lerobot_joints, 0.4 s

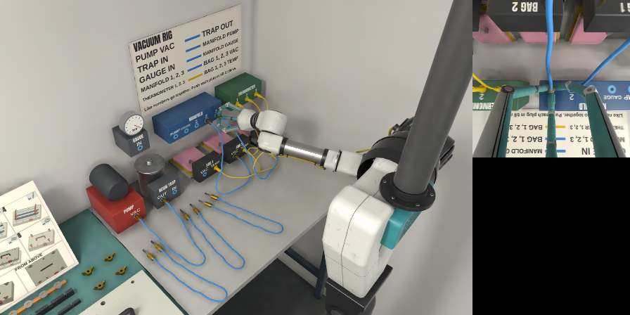R joints 21 36 -26 87 -2 -33 -15, 787 -386 194, 93 -6 -37, 24 85 46, 9, tips 0 -12 197, 10 5 198, -8 5 197. Torso joints 534. Base. Camera -149 555 1101, 51 -57 -64, -74 -67 0
{"j1.pos": 20.7, "j2.pos": 35.7, "j3.pos": -26.2, "j4.pos": 86.7, "j5.pos": -1.6, "j6.pos": -32.6, "j7.pos": -14.6, "grip.pos": 5, "thumb_x.pos": 0.0, "thumb_y.pos": -12.0, "thumb_z.pos": 197.3, "index_x.pos": 9.9, "index_y.pos": 4.5, "index_z.pos": 198.0, "middle_x.pos": -8.0, "middle_y.pos": 5.5, "middle_z.pos": 196.5, "t1.pos": 533.5, "forward.pos": 0.0, "left.pos": 0.0, "turn_left.pos": 0.0}

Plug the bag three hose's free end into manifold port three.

{"j1.pos": 23.0, "j2.pos": 35.0, "j3.pos": -27.1, "j4.pos": 83.6, "j5.pos": -0.6, "j6.pos": -31.7, "j7.pos": -15.4, "grip.pos": 19, "thumb_x.pos": 0.0, "thumb_y.pos": 13.9, "thumb_z.pos": 186.9, "index_x.pos": -25.1, "index_y.pos": -15.5, "index_z.pos": 179.0, "middle_x.pos": 22.1, "middle_y.pos": -14.1, "middle_z.pos": 180.5, "t1.pos": 533.5, "forward.pos": 0.2, "left.pos": 0.0, "turn_left.pos": 0.0}
